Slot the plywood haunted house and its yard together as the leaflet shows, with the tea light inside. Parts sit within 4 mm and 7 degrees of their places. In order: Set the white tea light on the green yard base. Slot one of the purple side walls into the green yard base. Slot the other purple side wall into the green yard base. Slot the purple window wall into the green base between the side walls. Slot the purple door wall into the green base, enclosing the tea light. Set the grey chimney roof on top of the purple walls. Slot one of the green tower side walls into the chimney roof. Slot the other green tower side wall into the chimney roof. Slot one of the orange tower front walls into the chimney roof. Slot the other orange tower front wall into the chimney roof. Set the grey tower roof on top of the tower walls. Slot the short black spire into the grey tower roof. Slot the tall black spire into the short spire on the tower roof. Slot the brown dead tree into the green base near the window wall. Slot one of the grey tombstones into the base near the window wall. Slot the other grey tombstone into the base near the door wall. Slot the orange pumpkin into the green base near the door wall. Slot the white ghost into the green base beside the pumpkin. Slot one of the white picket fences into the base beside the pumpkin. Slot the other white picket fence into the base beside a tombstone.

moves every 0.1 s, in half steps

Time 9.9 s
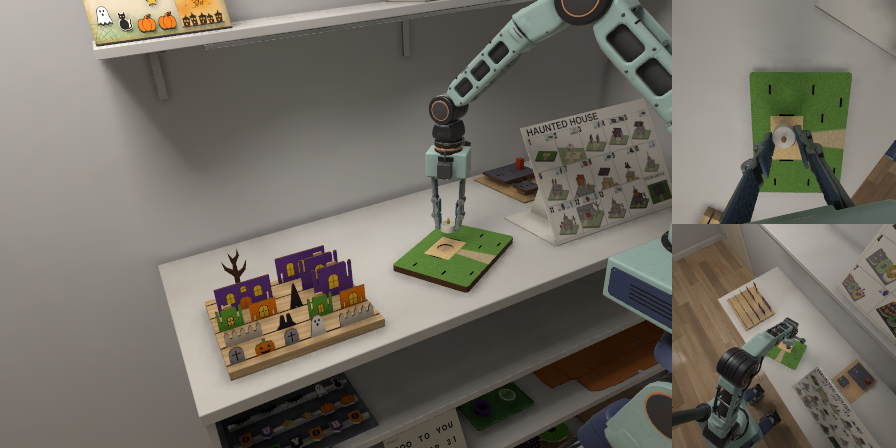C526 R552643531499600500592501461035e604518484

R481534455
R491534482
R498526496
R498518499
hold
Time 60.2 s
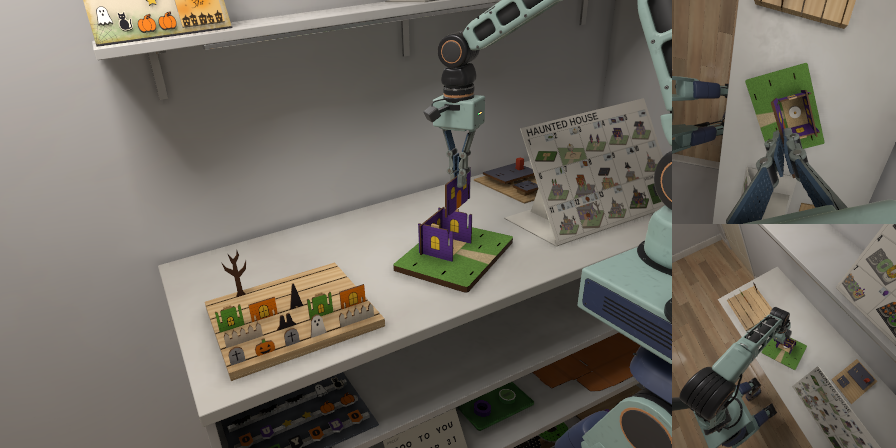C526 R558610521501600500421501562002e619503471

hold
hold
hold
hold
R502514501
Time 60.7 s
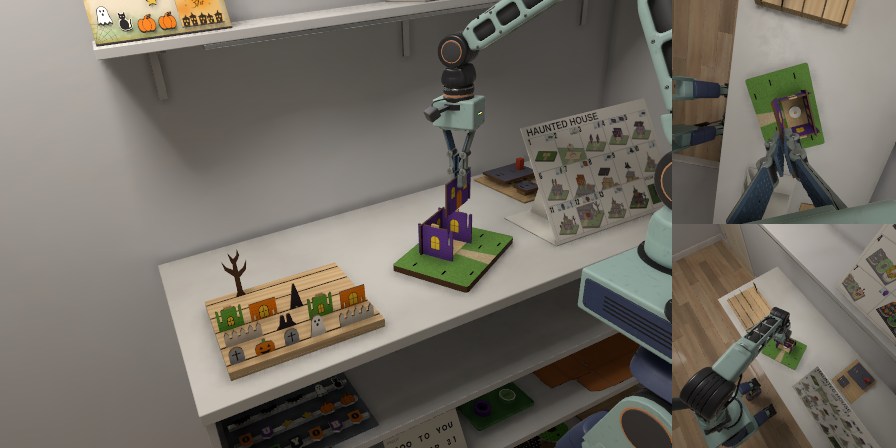C526 R558611521501600501421501562002e619503471

R500530503
R500534503
R499528502
R500518500
R500510500
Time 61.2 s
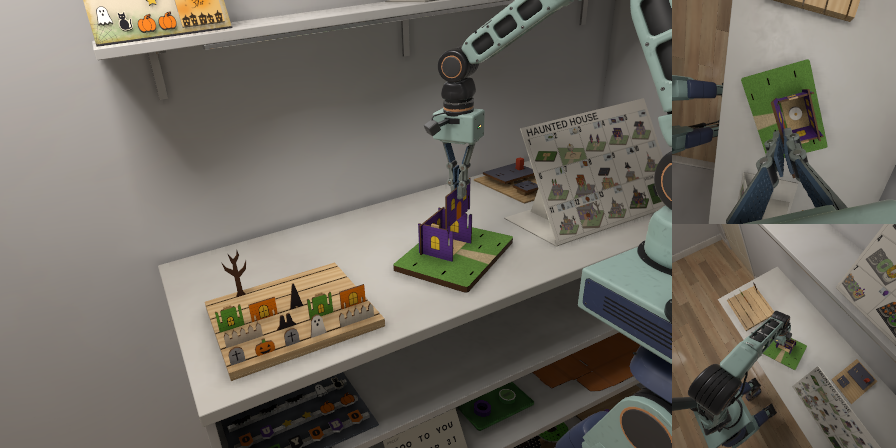C526 R558618521501600500421501562002e617504474

R500504500
hold
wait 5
R502500501
R503502500
R503506500
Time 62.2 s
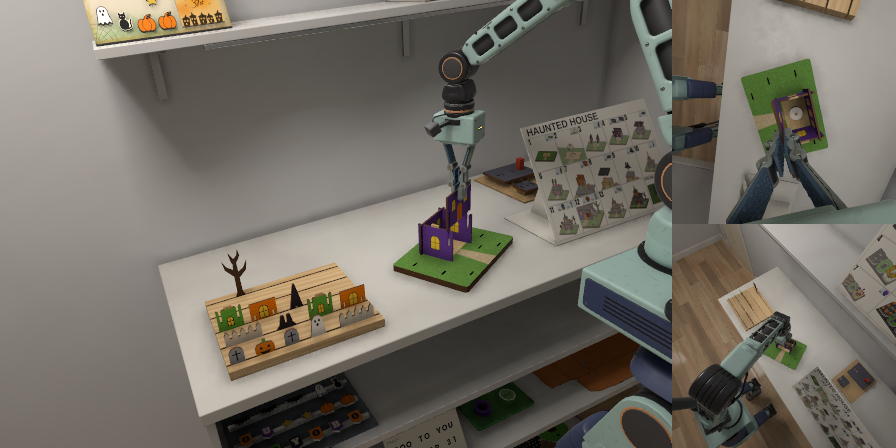C526 R558619521501600500421501562002e617504474

R503508500
R500510500
R500512500
R500512500
R500512500
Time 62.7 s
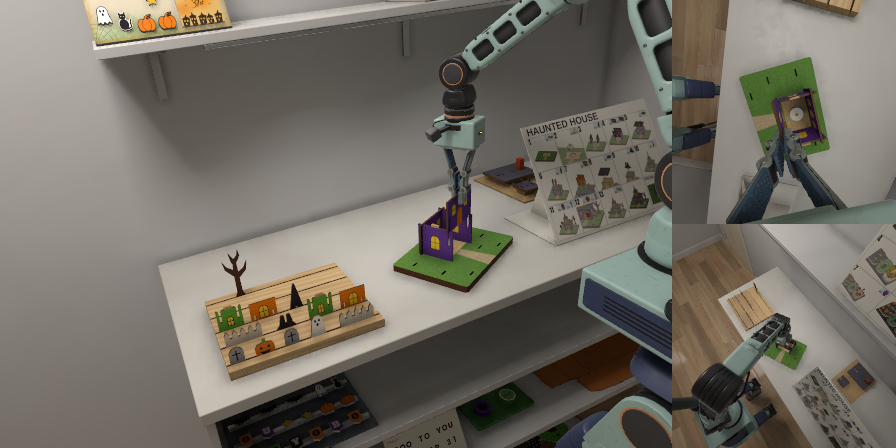C526 R559621521501600500421501562002e617505475

R501512498
R501512498
R500510500
R500510500
R500510500
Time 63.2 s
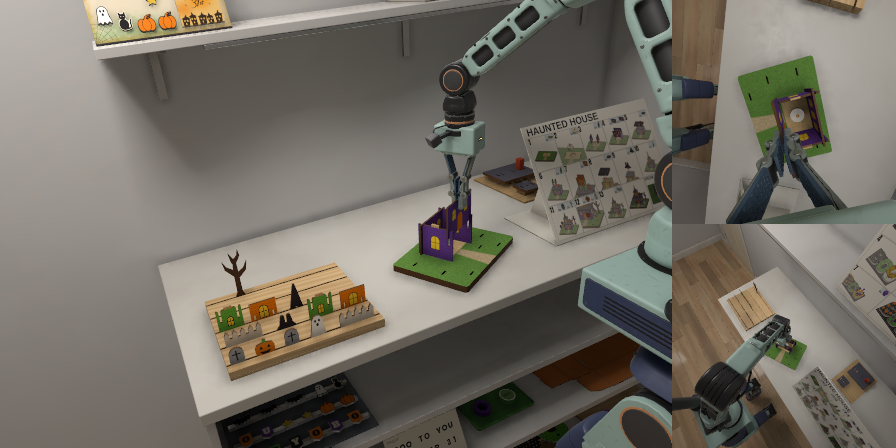C526 R559625521501600500421501562002e616506477

R500512500
R500512500
R499510502
R500510500
R500510500
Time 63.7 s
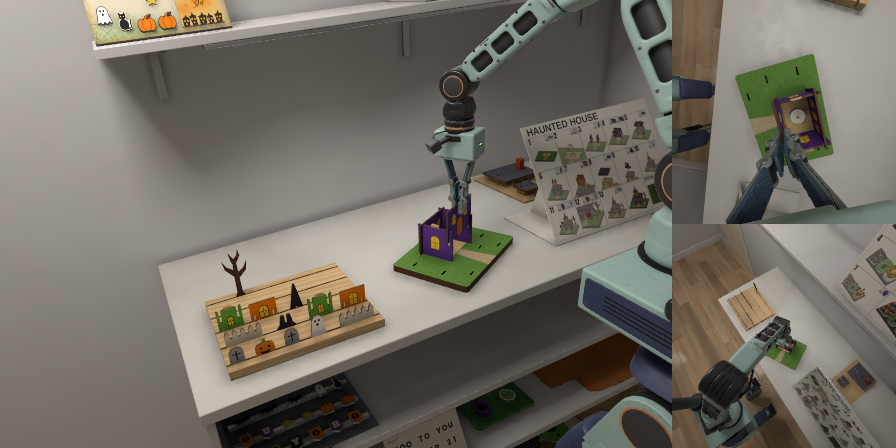C526 R559628521501600500421501562002e615507478

R500510500
R500510500
R500512500
R500512500
R500510500
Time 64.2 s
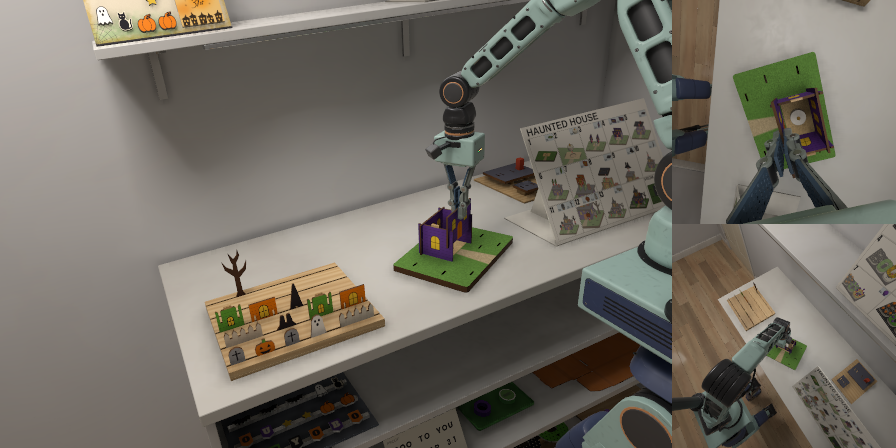C526 R559631521501600500421501562002e614508479

R500510500
R500512500
R500512500
R500510500
R500510500
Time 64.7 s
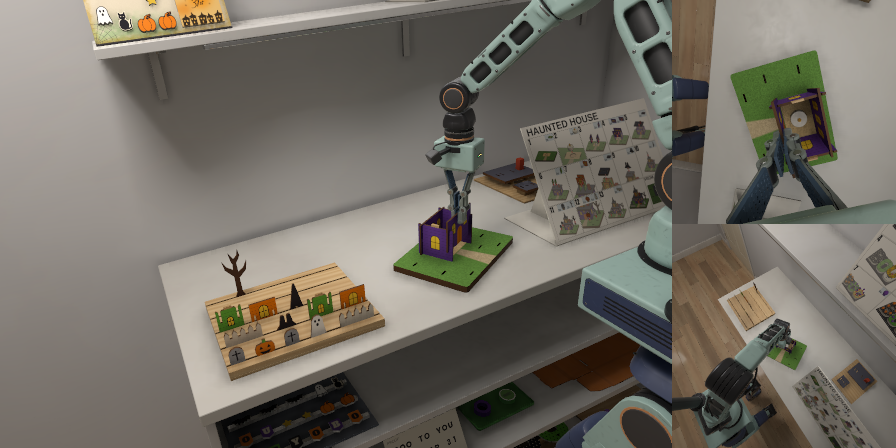C526 R559634521501600500421501562002e613509481

R500510500
R502510501
R502510501
R502512501
R500512500
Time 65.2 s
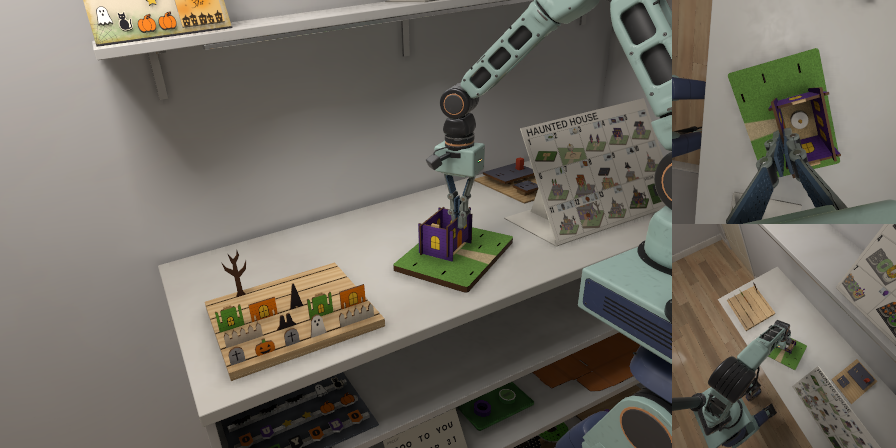C526 R559637521501600500421501562002e613510482

R500512500
R500510500
R500510500
R500510500
R500510500
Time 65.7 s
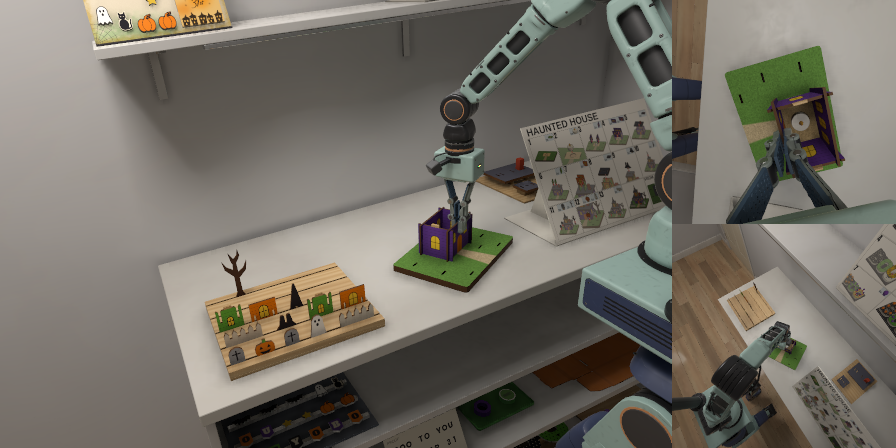C526 R559640521501600500421501562002e612511483

R500508500
hold
hold
R500500500
hold
hold
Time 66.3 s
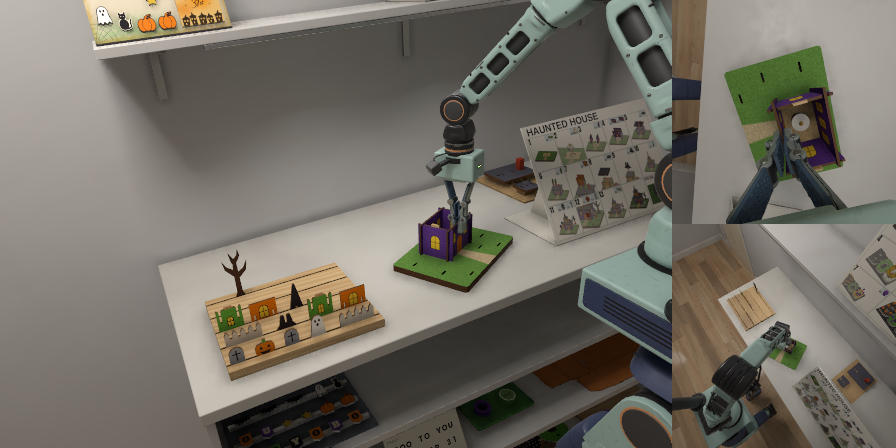C526 R559640521501600500421501562002e612511484

hold
R500500500500500500514
R500500500500500500506
hold
hold
R500494500
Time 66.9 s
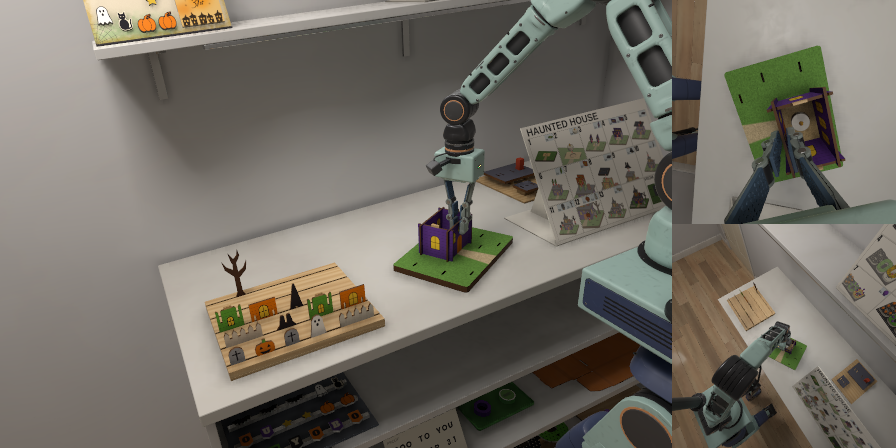C526 R559640521501600500421501562012e612511484

R500480500
R500468500500502500500
R500462500502506501500
R502466504503514503520
R505472512505524504500
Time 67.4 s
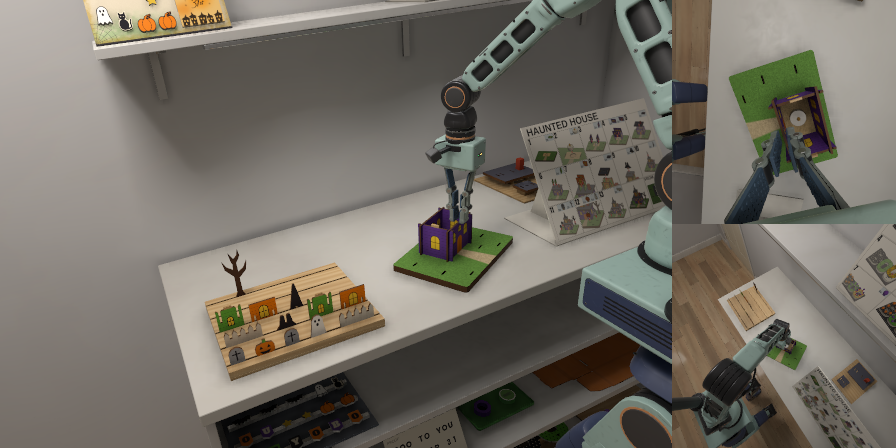C526 R559632521500600502425499566013e614508479

R512480520505532504500
R519482530506536505500
R526480540506536505500
R534480553506534505500
R539480565508534506500
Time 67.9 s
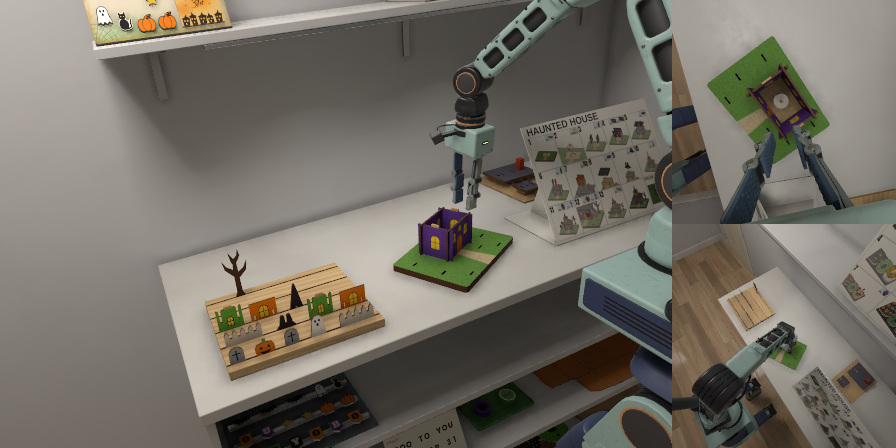C526 R565626531497600508450492586032e618505476

R546480576508536506500
R553480582505534507500
R558482586505532507500
R558482589505530507500
R555484589505526507500
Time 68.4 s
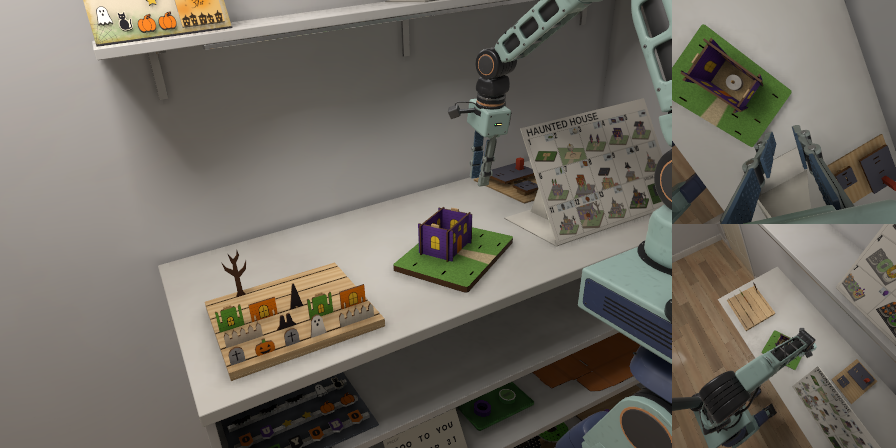C526 R579621553494599514481485597032e623506479

R555486589505524507500
R554486588505524507500
R554486588505524507500
R554486591505524507500
R557488590505524507500
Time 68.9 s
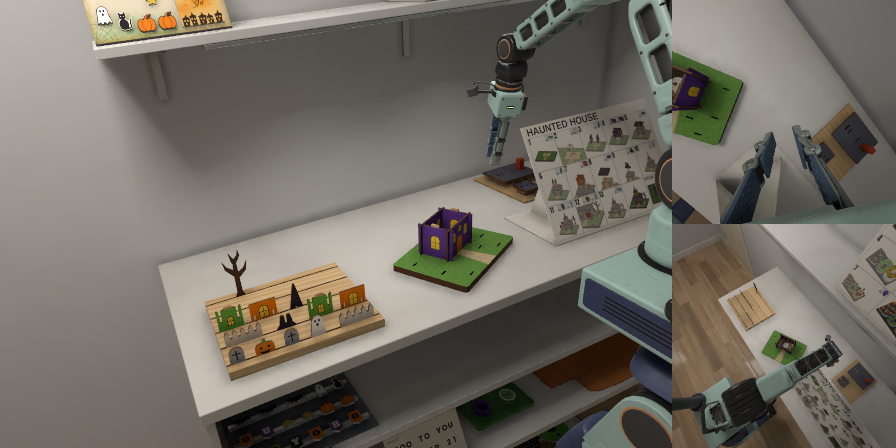C526 R594617578491598519504481598032e628512489

R558490592503526508500
R557492590505528510500
R554494591505528510500
R555498589505530512500
R554504588505532512500
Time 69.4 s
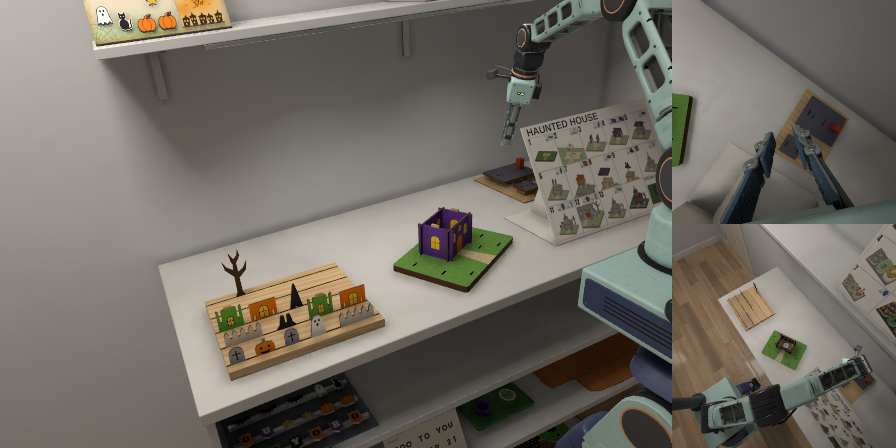C526 R610615603488596524532480593032e633523503

R554506585505534512500
R550508577504534514500
R545512570505534515500
R538516564505534515500
R536522560504534514500
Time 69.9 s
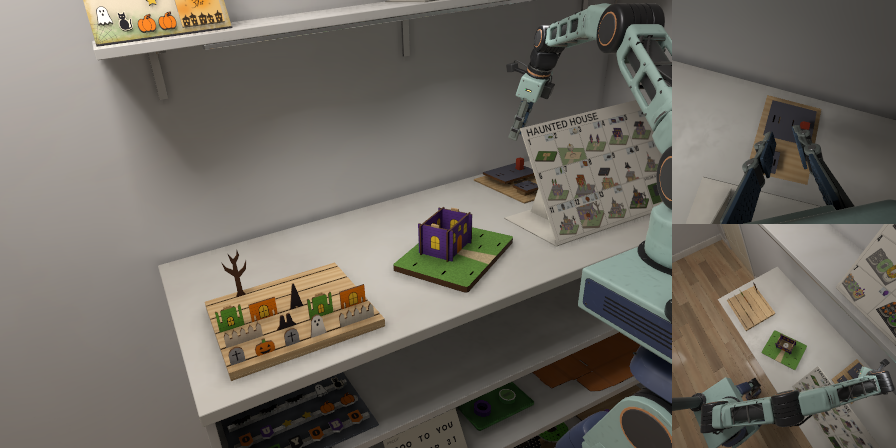C526 R623618623484594532562484577032e638540514

R532528551503532515500
R527532542504532517500
R523532535504532517500
R517536530504532517500
R512544523501532517500
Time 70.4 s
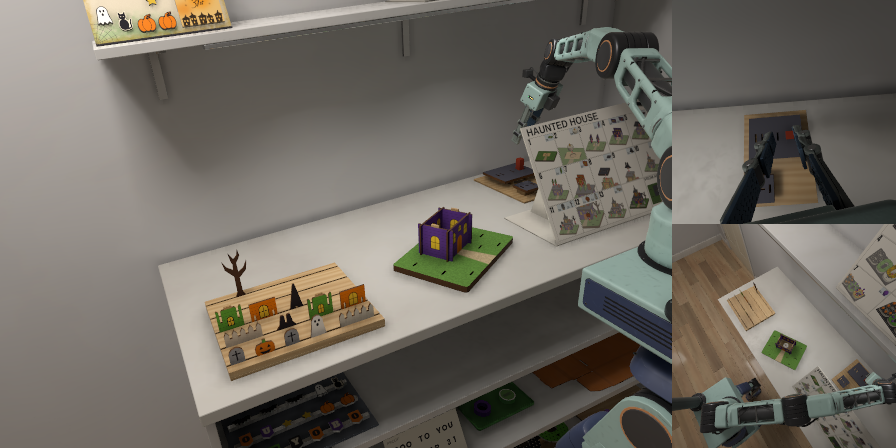C526 R630627635481590539584495554032e641552520

R508544512501526514500
R505540507501514508500
R503532503502506504500
R502524501
R500512500
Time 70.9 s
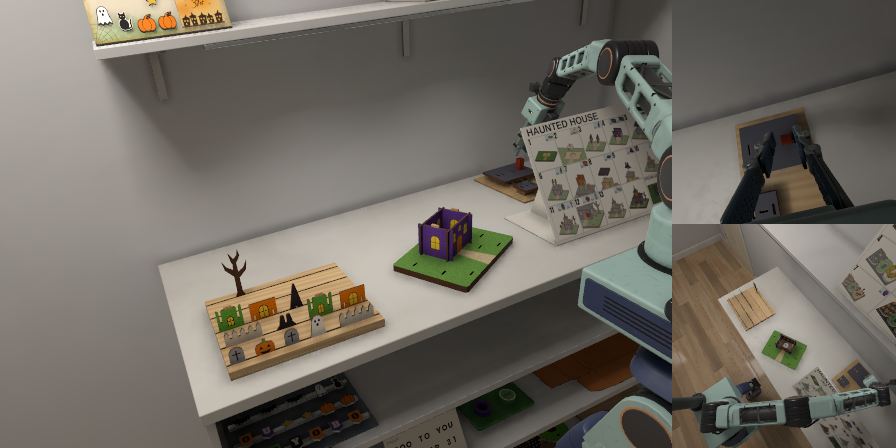C526 R631637637479588542591501542032e643556521

R498506499
hold
hold
hold
hold
R500518500
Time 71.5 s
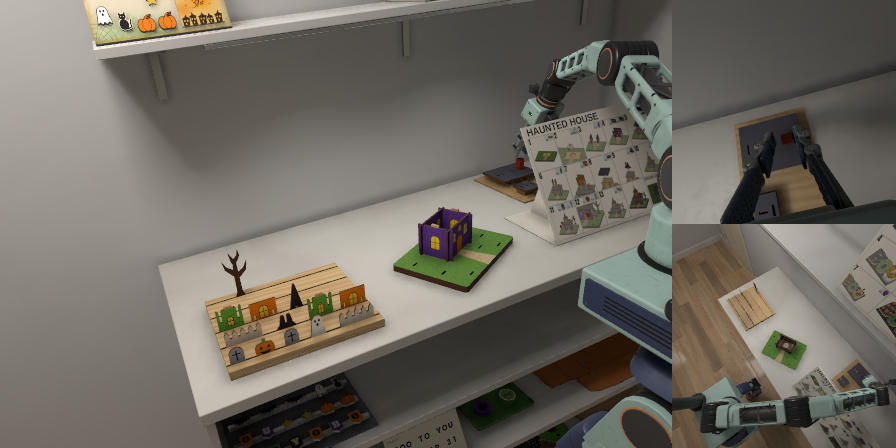C526 R631637637479588542591501542032e643556521

R500536500
R500546500
R499542502501500498476
R500528500
R500512500
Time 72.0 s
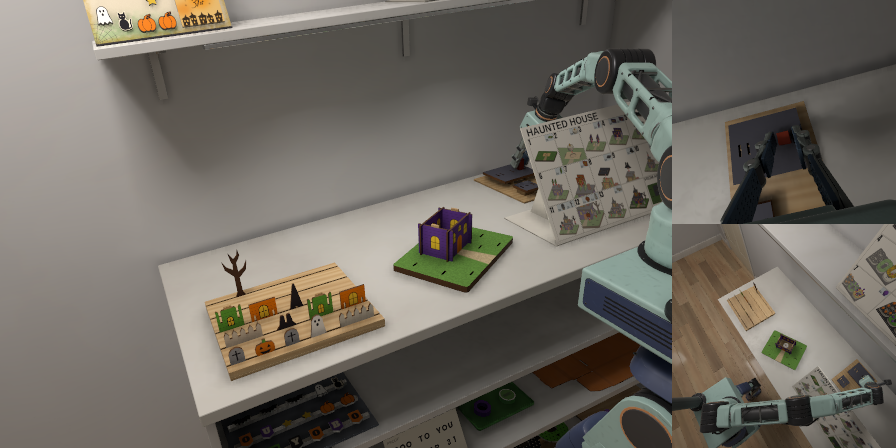C526 R631647637480588542591500542025e643560523

R500504500
hold
hold
R498484499498498499500
R497464497498496499500
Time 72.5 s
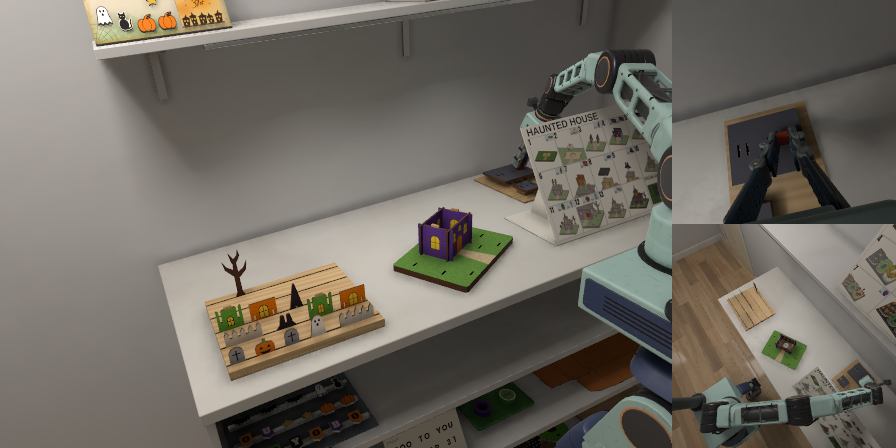C526 R631647637480589542590500543017e643560523

R495432493500494500500
R489414482499490502500
R478408468499488502500
R468416454498488499500
R458428441498488499500
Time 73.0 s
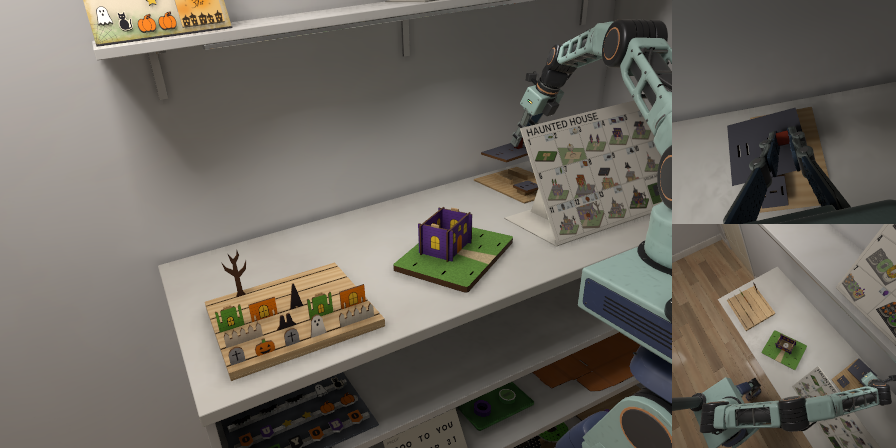C526 R626625630477589540586500550017e642543516

R451438432497488500500
R447450426497490500500
R447458423497490500500
R442466419499490502500
R441472418499492502500
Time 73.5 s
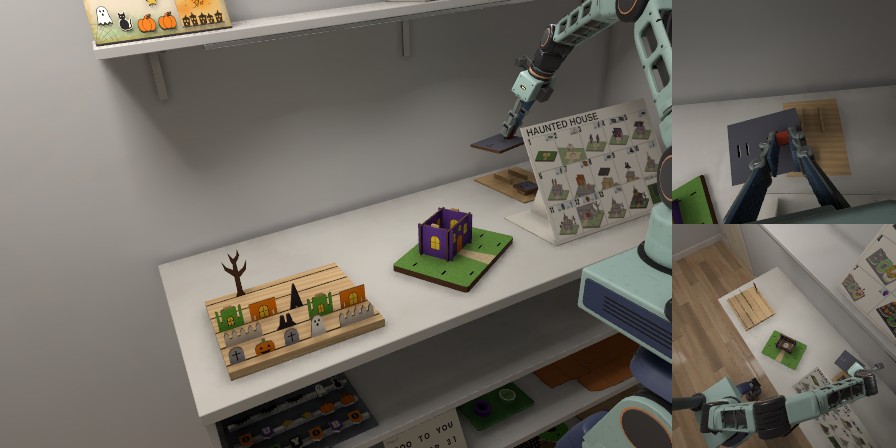C526 R611612610473589537581500559017e639521501

R439480417497492500500
R439484417497492500500
R441488418497492500500
R442490417498492499500
R442492414498494499500
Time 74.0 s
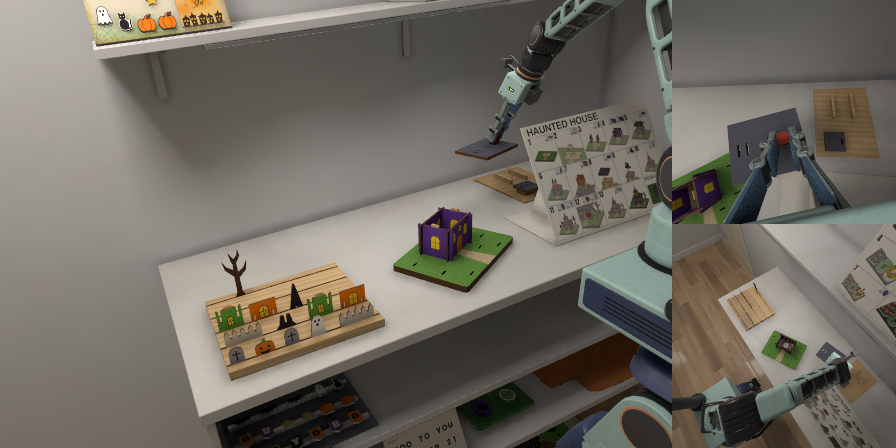C526 R595608587471589535577500564017e634508485

R440494413499494502500
R440496413499494502500
R442500414497494500500
R439502414497492500500
R438506416500492500500
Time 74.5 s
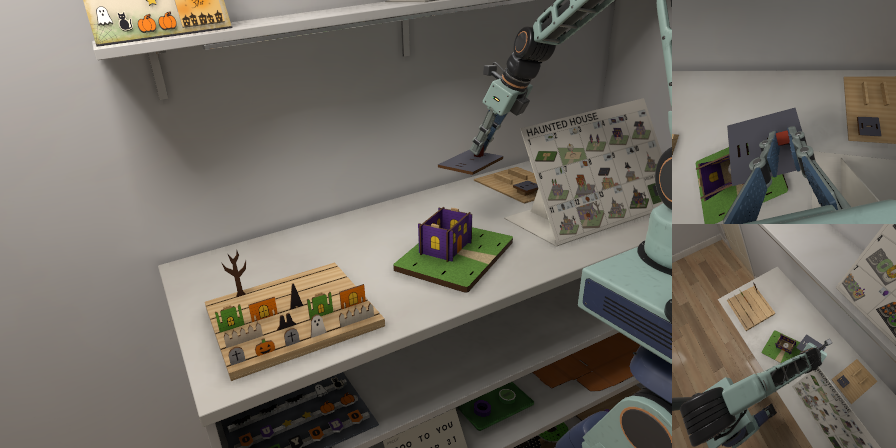C526 R578607563469589533573500568017e630501469

R439510417500492500500
R441514415499492502500
R442520417499490502500
R444530421499488502500
R452546433500486500500
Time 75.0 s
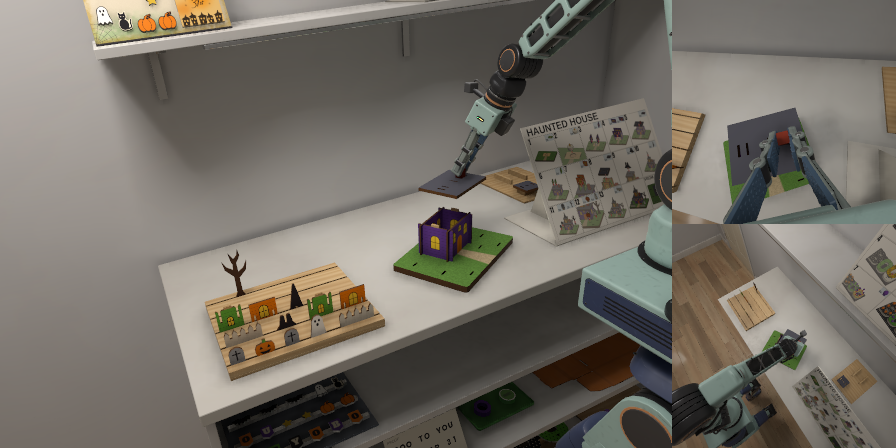C526 R562612540465589531567500574017e627498460

R463556448500486500500
R479550472499492502500
R493538489499496502500
R500524497
R501516498
